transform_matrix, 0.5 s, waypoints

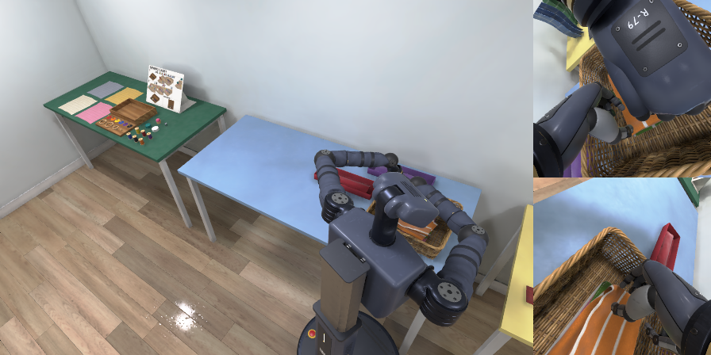R 440 225 91, 14 -15 -98, -41 89 -19, 19, tips 15 24 124, 15 70 125, 7 44 74, -10 40 66, -21 39 59. L 532 265 91, -3 8 -100, -41 91 9, 19, tips 15 -23 125, 15 -70 126, 6 -44 74, -10 -40 66, -22 -39 60. Base. Camera -512 -366 1336, 33 65 -69, 84 -54 -10
right matrix: -0.902 -0.407 0.141 0.440 -0.426 0.893 -0.147 0.225 -0.066 -0.193 -0.979 0.091; gripper: 0.019; thumb: 0.015 0.024 0.124; index: 0.015 0.070 0.125; middle: 0.007 0.044 0.074; ring: -0.010 0.040 0.066; little: -0.021 0.039 0.059
left matrix: -0.910 -0.413 -0.033 0.532 -0.414 0.906 0.084 0.265 -0.005 0.090 -0.996 0.091; gripper: 0.019; thumb: 0.015 -0.023 0.125; index: 0.015 -0.070 0.126; middle: 0.006 -0.044 0.074; ring: -0.010 -0.040 0.066; little: -0.022 -0.039 0.060
base: 0.000 0.000 0.000

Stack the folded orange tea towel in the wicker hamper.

right matrix: -0.903 -0.407 0.140 0.440 -0.425 0.895 -0.137 0.224 -0.069 -0.183 -0.981 0.117; gripper: 0.018; thumb: 0.015 0.024 0.125
left matrix: -0.910 -0.412 -0.042 0.532 -0.414 0.907 0.074 0.265 0.007 0.085 -0.996 0.117; thumb: 0.016 -0.024 0.124; index: 0.015 -0.070 0.125; middle: 0.006 -0.044 0.075; little: -0.021 -0.039 0.060
